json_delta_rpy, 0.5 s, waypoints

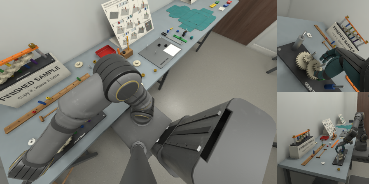R 242 371 67, 1 1 -100, 99 12 1, 37, tips 13 14 104, 20 64 106, 5 64 106. Base. Camera -18 114 551, 31 -32 -90, -72 -69 0

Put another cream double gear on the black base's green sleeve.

{"arm": {"position": {"x": 50.7, "y": -36.7, "z": 73.9}, "rotation": {"roll": -0.1, "pitch": -0.1, "yaw": -1.3}, "thumb": {"thumb_x": 0.1, "thumb_y": -0.7, "thumb_z": 0.0}, "index": {"index_x": -0.1, "index_y": 1.5, "index_z": -0.1}}, "base": {"forward": 0.0, "left": -0.3, "turn_left": 0.0}}
